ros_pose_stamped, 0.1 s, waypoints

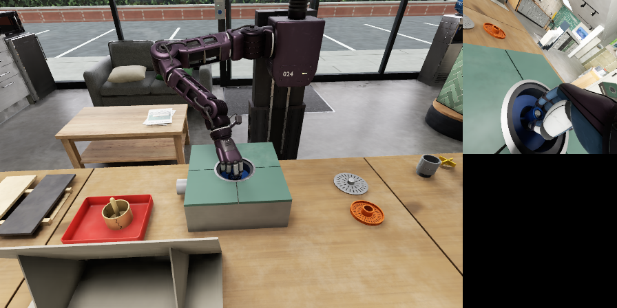R 437 -264 79, 1 0 -100, 93 37 1, 10, tips 13 25 104, 21 51 106, 5 45 103, -8 36 47, -18 36 43. Base. Camera 1027 -313 567, -82 6 -57, 8 100 -1
pose: {position: {x: 0.4366, y: -0.2637, z: 0.0788}, orientation: {x: 0.559, y: 0.829, z: 0.003, w: 0.006}}
gripper: {position: 0.0101}
thumb: {thumb_x: 0.0133, thumb_y: 0.0253, thumb_z: 0.1040}
index: {index_x: 0.0211, index_y: 0.0514, index_z: 0.1057}
middle: {middle_x: 0.0048, middle_y: 0.0446, middle_z: 0.1032}
ring: {ring_x: -0.0084, ring_y: 0.0362, ring_z: 0.0468}
little: {little_x: -0.0182, little_y: 0.0355, little_z: 0.0429}
base: {forward: 0.0000, left: 0.0000, turn_left: 0.000}

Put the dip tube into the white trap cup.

pose: {position: {x: 0.4359, y: -0.2613, z: 0.0719}, orientation: {x: 0.559, y: 0.829, z: 0.001, w: 0.000}}
gripper: {position: 0.0004}
thumb: {thumb_x: 0.0173, thumb_y: 0.0583, thumb_z: 0.0880}
index: {index_x: 0.0160, index_y: 0.0301, index_z: 0.0972}
middle: {middle_x: 0.0045, middle_y: 0.0335, middle_z: 0.0972}
ring: {ring_x: -0.0086, ring_y: 0.0355, ring_z: 0.0472}
little: {little_x: -0.0179, little_y: 0.0355, little_z: 0.0430}
base: {forward: -0.0001, left: 0.0006, turn_left: 0.000}
